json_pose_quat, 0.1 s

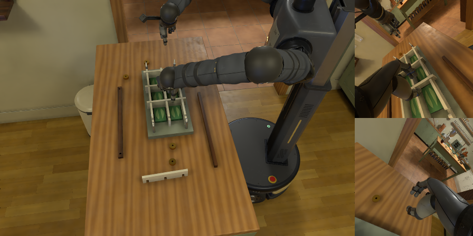R 572 -55 121, 0 0 -100, 27 -96 0, 34, tips 15 22 124, 24 71 126, 6 71 125, -10 40 66, -21 39 60. L 492 250 90, 0 0 -100, -28 96 0, 33, tips 15 -23 125, 24 -71 125, 7 -71 125, -10 -41 66, -21 -39 60. Base. Camera 365 1006 930, 9 -61 -79, -99 -14 0
{"right": {"position": [0.572, -0.055, 0.121], "rotation": [0.001, -0.991, -0.136, 0.000], "gripper": 0.034, "thumb": [0.015, 0.022, 0.124], "index": [0.024, 0.071, 0.126], "middle": [0.006, 0.071, 0.125], "ring": [-0.010, 0.040, 0.066], "little": [-0.021, 0.039, 0.060]}, "left": {"position": [0.492, 0.250, 0.090], "rotation": [0.000, 0.141, -0.990, 0.001], "gripper": 0.033, "thumb": [0.015, -0.023, 0.125], "index": [0.024, -0.071, 0.125], "middle": [0.007, -0.071, 0.125], "ring": [-0.010, -0.041, 0.066], "little": [-0.021, -0.039, 0.060]}, "base": [0.000, 0.000, 0.000]}

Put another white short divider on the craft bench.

{"right": {"position": [0.573, -0.056, 0.121], "gripper": 0.033, "index": [0.024, 0.070, 0.126]}, "left": {"position": [0.491, 0.248, 0.075], "gripper": 0.025, "thumb": [0.015, -0.028, 0.125], "index": [0.024, -0.067, 0.125], "middle": [0.007, -0.067, 0.125], "little": [-0.021, -0.039, 0.059]}}
